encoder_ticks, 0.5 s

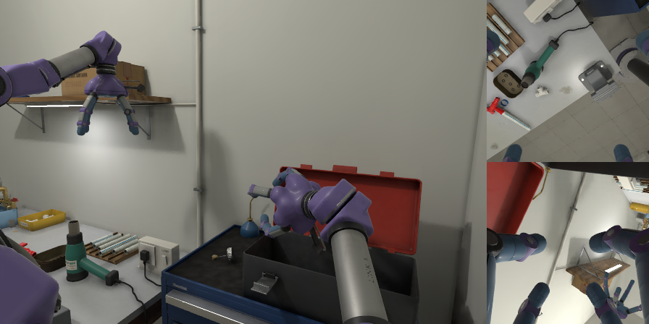R joints 17 56 104 -91 55 62, 687 -336 1218, 71 67 -22, -55 72 43, 76, tips 0 -48 178, 48 0 178, 0 48 179, -48 0 179. L joints 114 0 4 106 164 -164, 735 258 1389, 0 0 -100, 0 -100 0, 195, tips 0 110 179, 110 0 179, 0 -110 179, -110 0 179. Camera -38 -531 1433, 92 35 -15, 36 -93 1
2239,2690,3230,1014,2679,2752,76,0,-48,178,48,0,178,0,48,179,-48,0,179,3343,2048,2097,3254,3909,183,195,0,110,179,110,0,179,0,-110,179,-110,0,179

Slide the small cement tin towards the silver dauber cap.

2344,2413,3164,882,2642,2871,76,0,-48,178,49,0,178,0,48,179,-48,-1,179,3343,2048,2097,3255,3909,183,195,0,110,179,110,0,179,0,-110,179,-110,0,179
